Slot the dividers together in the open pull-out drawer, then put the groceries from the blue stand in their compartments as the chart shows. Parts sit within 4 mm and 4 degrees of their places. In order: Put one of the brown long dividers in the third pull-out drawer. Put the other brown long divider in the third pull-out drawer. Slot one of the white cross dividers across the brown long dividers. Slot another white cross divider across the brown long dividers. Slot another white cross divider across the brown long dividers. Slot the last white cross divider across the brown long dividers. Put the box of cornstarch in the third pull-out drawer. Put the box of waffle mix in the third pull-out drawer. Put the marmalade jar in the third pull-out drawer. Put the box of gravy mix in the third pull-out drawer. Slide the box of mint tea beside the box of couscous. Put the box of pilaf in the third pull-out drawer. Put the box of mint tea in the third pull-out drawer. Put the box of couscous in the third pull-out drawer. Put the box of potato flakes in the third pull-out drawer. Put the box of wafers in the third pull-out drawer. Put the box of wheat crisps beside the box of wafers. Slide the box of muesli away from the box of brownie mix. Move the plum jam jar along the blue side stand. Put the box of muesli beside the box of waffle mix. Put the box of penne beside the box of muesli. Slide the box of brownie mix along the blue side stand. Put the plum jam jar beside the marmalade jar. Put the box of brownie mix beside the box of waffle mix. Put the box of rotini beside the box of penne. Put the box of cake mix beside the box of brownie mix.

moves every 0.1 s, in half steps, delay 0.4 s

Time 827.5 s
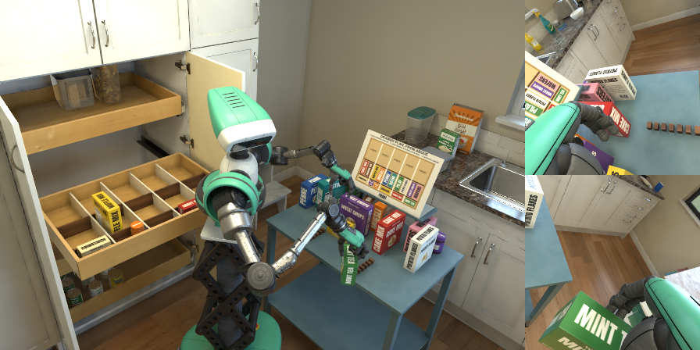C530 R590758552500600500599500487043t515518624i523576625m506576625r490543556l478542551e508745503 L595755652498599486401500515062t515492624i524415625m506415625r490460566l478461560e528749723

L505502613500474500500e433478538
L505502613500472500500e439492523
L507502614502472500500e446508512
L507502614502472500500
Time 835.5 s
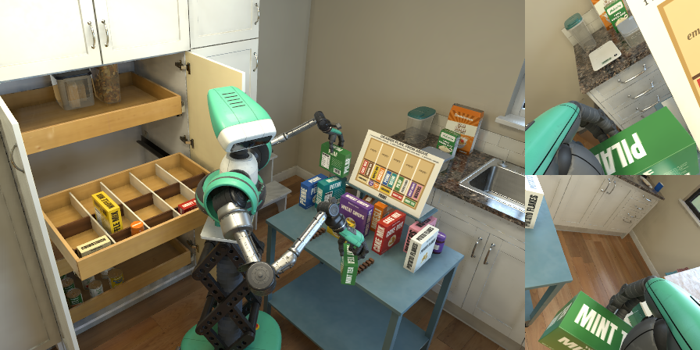C530 R590758552500600500599500487043t515518624i523576625m506576625r490543556l478542551e508744503 L603754758511599491428502431046t514486625i524424625m506424625r490457556l478459551e505746735

L492496412500538502500e492506497
L504496418498540502500t506456485e502498502
L507494420498540502500e510498501
L507494420498540502500e512496503
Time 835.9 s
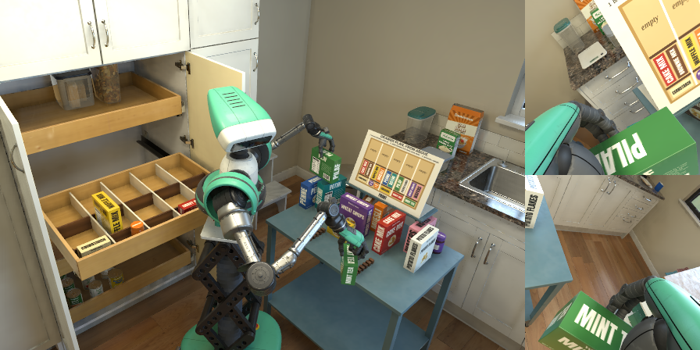C530 R590758552500600500599500487043t515518624i523576625m506576625r490543556l478542551e508744503 L589753741510599490421502439046t514486625i524424625m506424625r490457556l478459551e496756729

L505494420498540500500
L505494420498540500500
L507492422500540500500
L507494422500538500500
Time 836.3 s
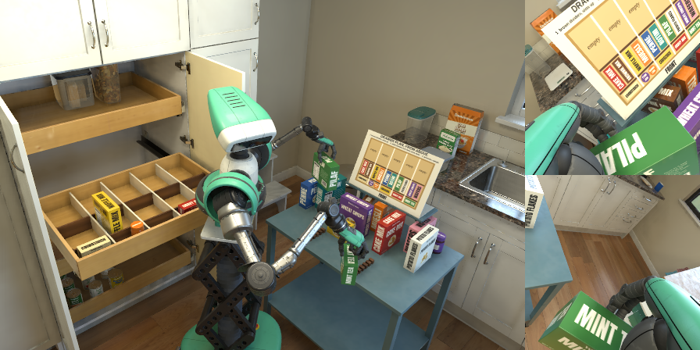C530 R590758552500600500599500487043t515518624i523576625m506576625r490543556l478542551e508744503 L588752723506599488408501462046t515486625i524424625m506424625r490457556l478459551e496756729

L507494420498538500500
L505494420498540500500
L507492420498540500500
L507494422498538500500
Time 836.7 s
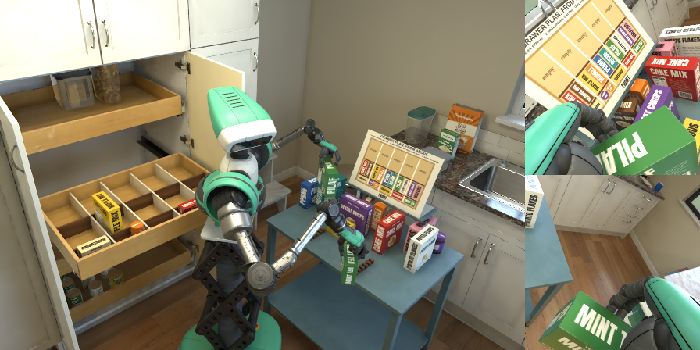C530 R590758552500600500599500487043t515518624i523576625m506576625r490543556l478542551e508744503 L589751707502599487401501489046t516486625i524424625m506425625r490457556l478459551e499754730

L507494422498538500500
L507494422498538500500
L507492420498538500500t503456485
L507492420498538500500
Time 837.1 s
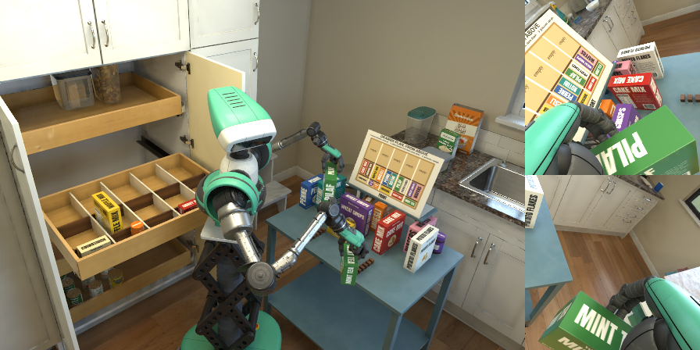C530 R590758552500600500599500487043t515518624i523576625m506576625r490543556l478542551e508744503 L590750691498599487401500517046t516486625i524424625m506425625r490457556l478459551e505751732

L507492420498538500500
L509492423498538500500
L509494425498536500500
L507494436498530500500
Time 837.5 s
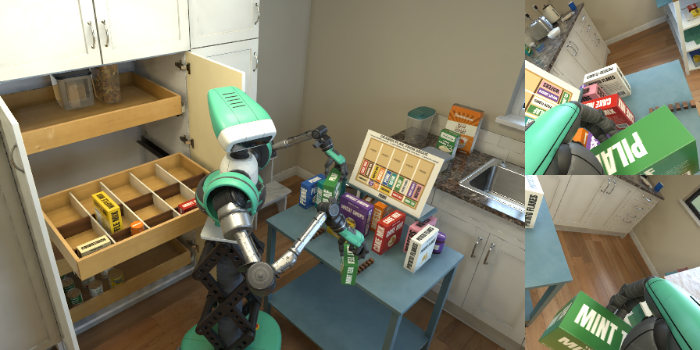C530 R590758552500600500599500486043t515518624i523576625m506576625r490543556l478542551e508744503 L591750675494599488410500543046t516486625i524424625m506425625r490457556l478459551e513745733

L506494452498524500500
L503494472
L499496490498504500500
hold
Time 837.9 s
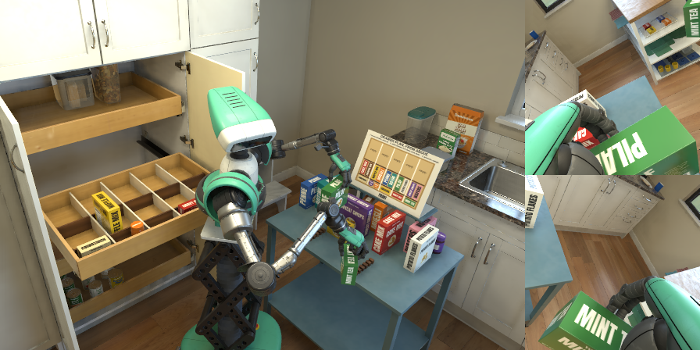C530 R590758552500600500599500486043t515518624i523576625m506576625r490543556l478542551e508744503 L592749659491599490425499566046t515486625i524424625m506425625r490457556l478459551e525743728

hold
hold
B499496504
B499488511
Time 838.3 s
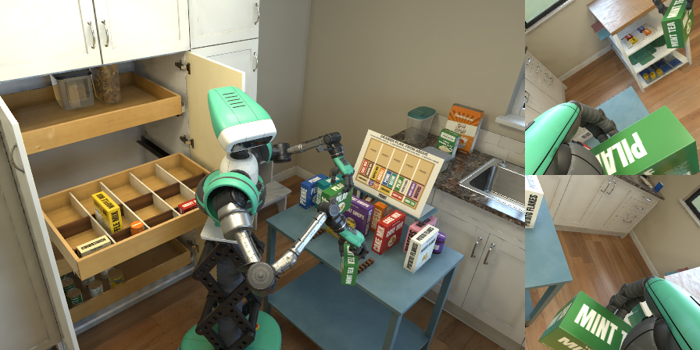C530 R590758552500600500599500487043t515518624i523576625m506576625r490543556l478542551e508744503 L593748652490599491432500574046t515486625i524424625m506425625r490457556l478459551e531745724

B498479521
B497470529
B495462537
B495455543
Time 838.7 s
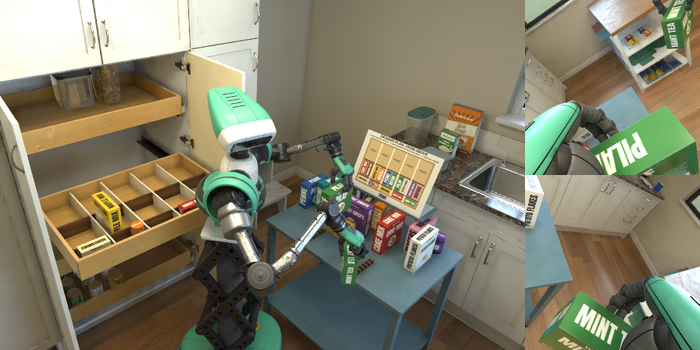C530 R590758552500600500599500487043t515518624i523576625m506576625r490543556l478542551e508744502 L593748652490599490432500573046t515486625i524424625m506425625r490457556l478459551e530745724

B495450548
B496447551
B496446552
B496446552
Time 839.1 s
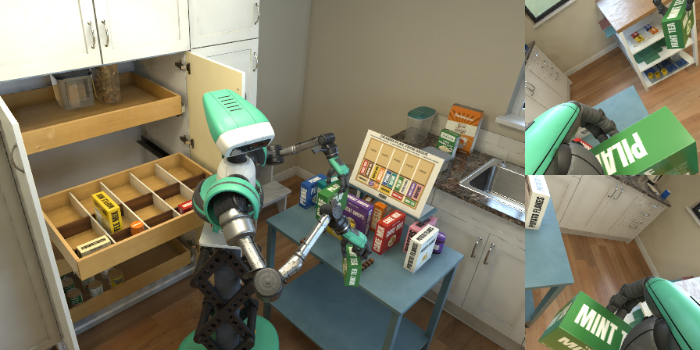C530 R592758549500600500600500494043t515518624i523576625m506576625r490543556l478542551e514744493 L587748650490599489427500568046t515486625i524424625m506425625r490457556l478459551e519745716

B495448549
B495452546
B496458540
B496465534
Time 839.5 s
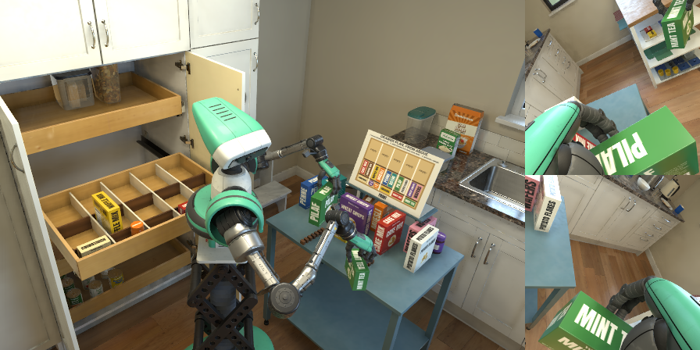C530 R596758544500600500600500509043t515518624i523576625m506576625r490543556l478542551e527744478 L577748643492599488418500557046t515486625i524425625m506425625r490457556l478459551e500745700

B497474525
B498483516
B499493508
B500499506
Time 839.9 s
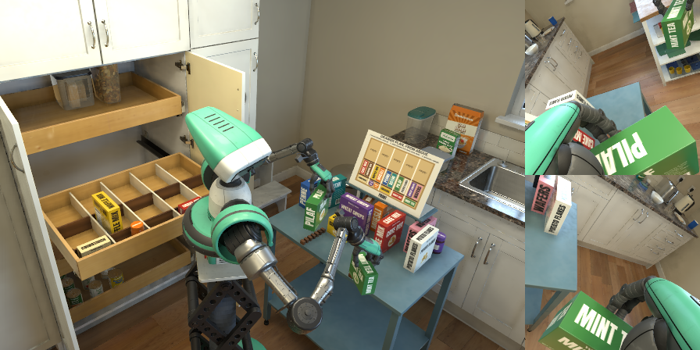C530 R600758540500600500598500522043t515518624i523576625m506576625r490543556l478542551e541744466 L569748635494599487411500545046t515486625i524425625m506425625r490457556l478459551e485745682

B500501511
B501501520
B501501530
B501502538
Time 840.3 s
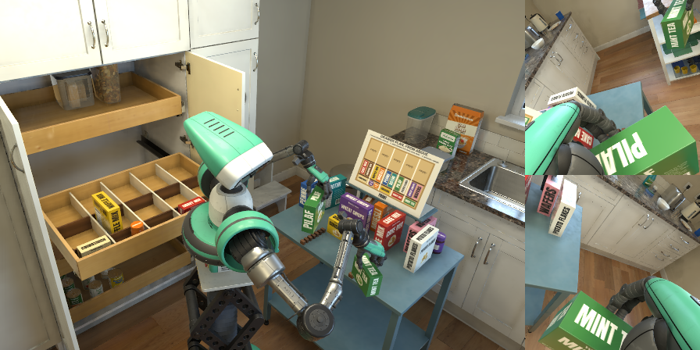C530 R603759539500600500596500527043t515518624i523576625m506576625r490543556l478542551e547744462 L566748632494599487409500541046t515486625i524424625m506425625r490457556l478459551e480745675

B500502546
B501503554
B502503562
Lt502456485m500522493 B502504568
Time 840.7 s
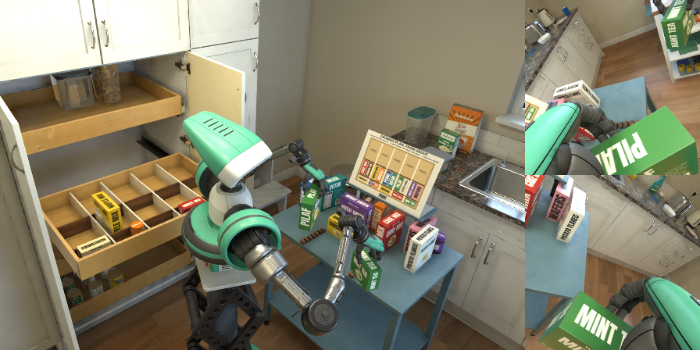C530 R603758547500600500595500532043t515518624i523576625m506576625r490543556l478542551e552744466 L562748638495599487407500536046t515486625i524424625m506425625r490457556l478459551e474745675

B502504573
B501504578
B501503582
Lt506456485m499523492 B502504584
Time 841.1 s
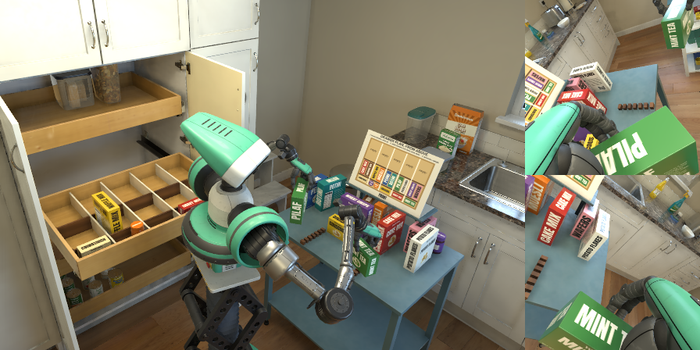C530 R604758566500600500589500546043t515518624i523576625m506576625r490543556l478542551e565744479 L549748650497599486402500522046t515486625i524425625m506425625r490457556l478459551e456745674

B502504586
B502504588
B502504588
Lt508456485m498523492 B502504586
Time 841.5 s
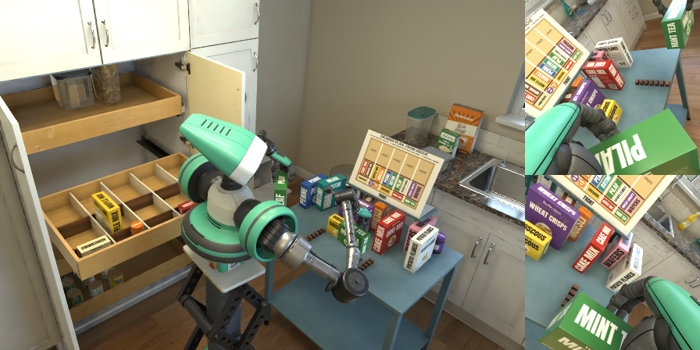C530 R599758595500600500577500564043t515518624i523576625m506576625r490543556l478542551e579744501 L527748665500599486400500500046t512486624i524425625m507424626r490457556l478459551e431745668

B501504584
B502504582
B502504578
B502503573
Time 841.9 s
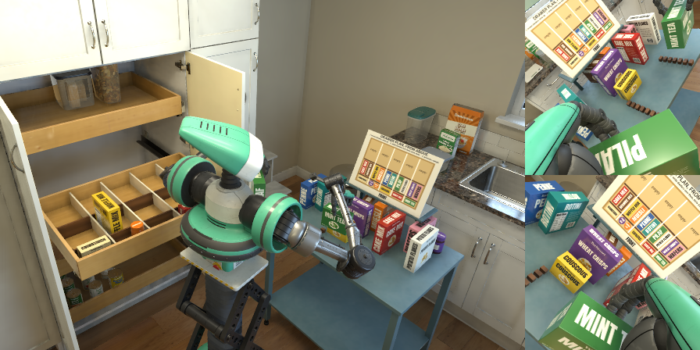C530 R586758626500600500559500581043t515518624i523576625m506576625r490543556l478542551e590744530 L499748676504599486403500475046t512486624i525425625m508424626r490457556l478459551e406745655

B501503568
B501503561
B501503554
B501502547
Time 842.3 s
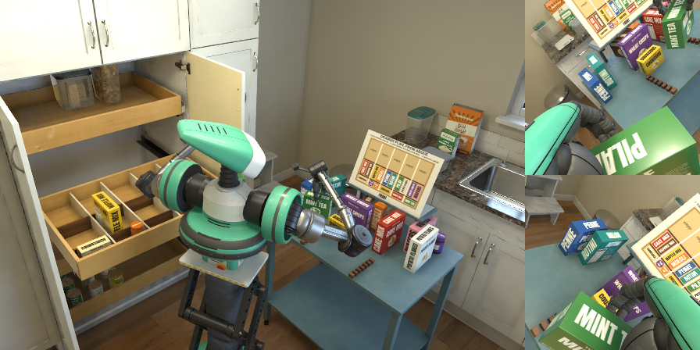C530 R567758650500600500538500592043t515518624i523576625m506576625r490543556l478542551e593744559 L470748679507599487412500453046t515486625i524425626m507424626r490457556l478459551e385745637

B501502539
B501501530
B501501521
B500500512
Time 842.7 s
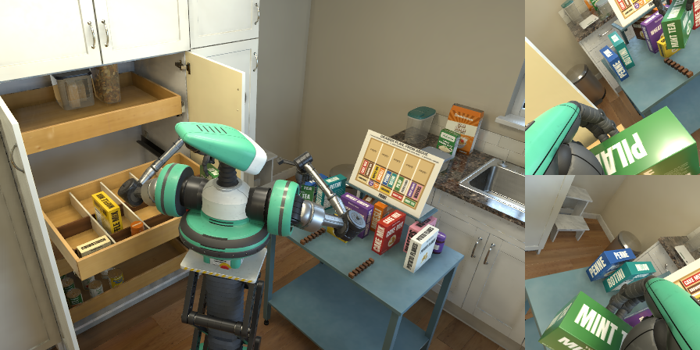C530 R549758666500600500521500598043t515518624i523576625m506576625r490543556l478542551e591744580 L449748677509599489421500438046t515486625i524425626m507424626r490457556l478459551e372745621

hold
hold
hold
hold
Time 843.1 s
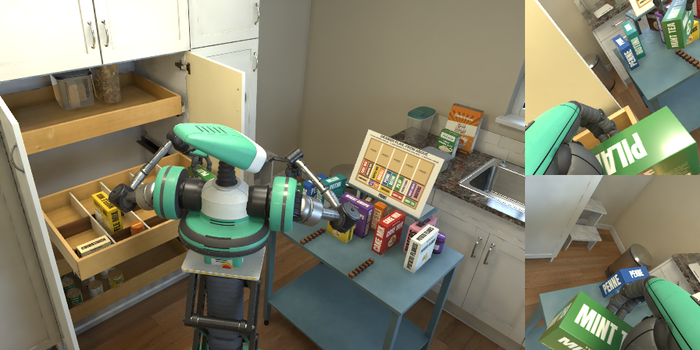C530 R538758673500600500512500599043t515518624i523576625m506576625r490543556l478542551e589744591 L438748675510599490427500431046t515486625i524425626m507424626r490457556l478459551e367745611

hold
L473500509
L445504520
L420508531
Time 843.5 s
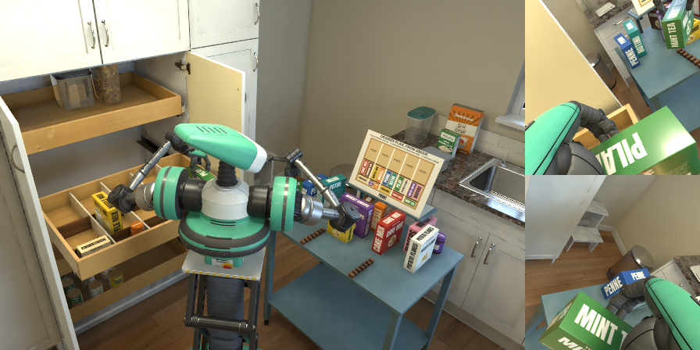C530 R538758673500600500512500599043t515518624i523576625m506576625r490543556l478542551e588744592 L437748674510599490428500431046t515486625i524425626m507424626r490457556l478459551e366745610

L407508537498502502500
L399510540
L399508540
L401510539
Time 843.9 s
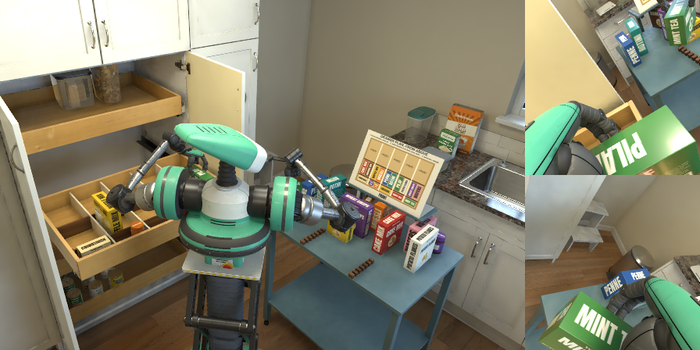C530 R538758673500600500512500599043t515518624i523576625m506576625r490543556l478542551e589744592 L432749676510599490428500431046t515486625i524425626m507424626r490457556l478459551e365744609

L407508535500500502500
L424506529
L445504522
L471500511
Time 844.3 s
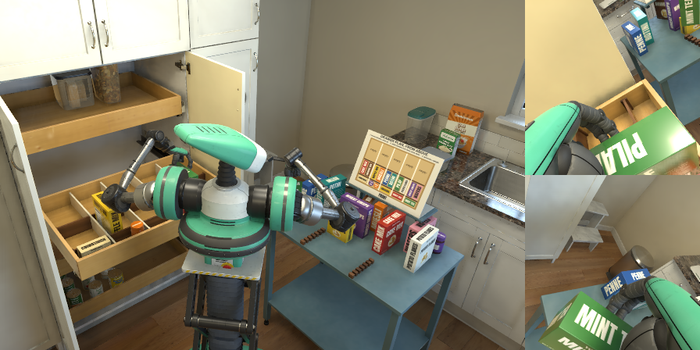C530 R538758673500600500512500599043t515518624i523576625m506576625r490543556l478542551e589744592 L413751685510599488427499432046t515486625i524425626m507424626r490457556l478459551e362742606

hold
hold
hold
hold
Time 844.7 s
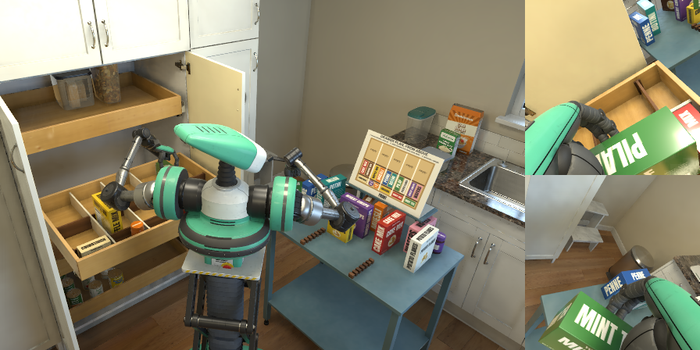C530 R538758673500600500512500599043t515518624i523576625m506576625r490543556l478542551e589744592 L397753691510599488427499432046t515486625i524425626m507424626r490457556l478459551e362740607

hold
L500524500500502500500
L500550498500502498500
L500570496
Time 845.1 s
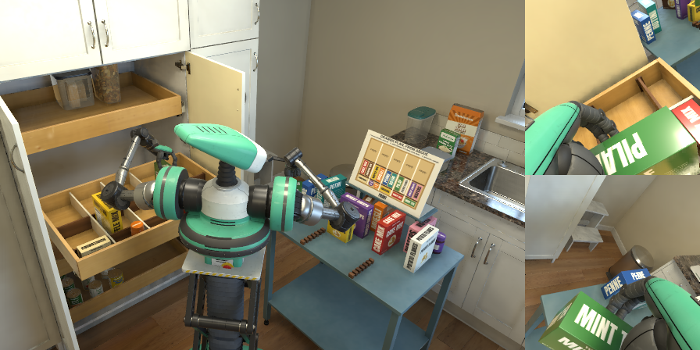C530 R538758673500600500512500599043t515518624i523576625m506576625r490543556l478542551e589744592 L396753692509599488427499432046t515486625i524425626m507424626r490457556l478459551e361739607

L500572498
L502570500
L502562500
L500550498
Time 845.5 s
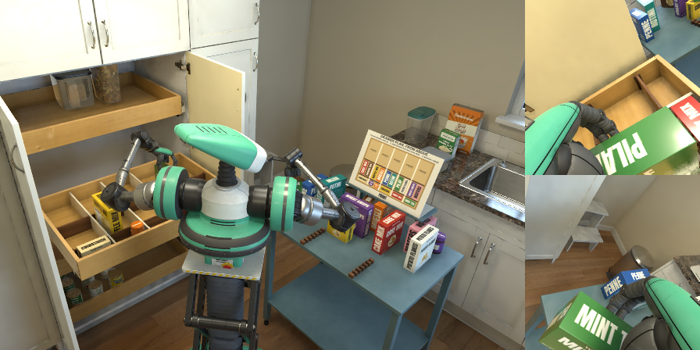C530 R538758673500600500512500599043t515518624i523576625m506576625r490543556l478542551e589744592 L396759692509599488426499432046t515486625i524425626m507424626r490457556l478459551e362741606

L500538498
L500518500
L500504498
hold
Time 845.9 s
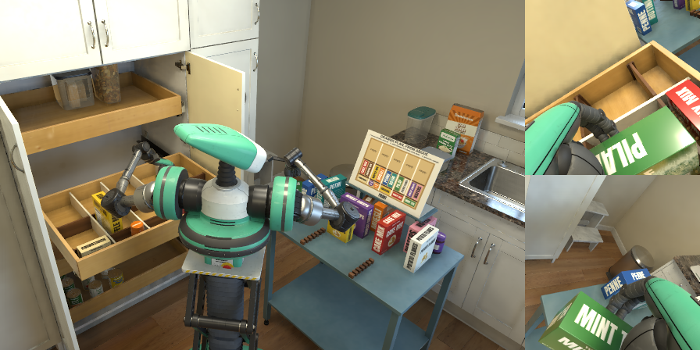C530 R538758673500600500512500599043t515518624i523576625m506576625r490543556l478542551e589744592 L396773692510599488426499432046t515486625i524425626m507424626r490457556l478459551e362746603

hold
L500504500500500500500t504465491i498518496m499517494
Lt501488499i499506499m500506499
Lt500501500i500499500m500499500
